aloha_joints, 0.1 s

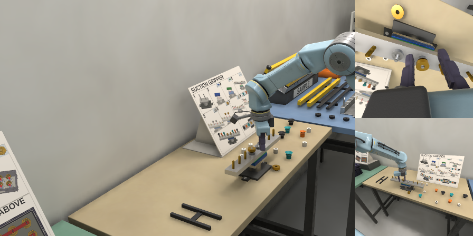R joints -16 36 -25 92 -3 67 116, 597 -12 122, -4 -2 -100, -52 85 0, 38. Torso joints 498. Base. Camera 28 1241 715, 56 -76 -34, -81 -58 -5
[-0.273, 0.632, -0.435, 1.606, -0.053, 1.174, 2.033, 0.53, 0.498, 0.000, 0.000, 0.000]

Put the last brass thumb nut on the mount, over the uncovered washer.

[-0.226, 0.613, -0.358, 1.632, -0.120, 1.137, 1.770, 0.53, 0.498, 0.000, 0.000, 0.000]
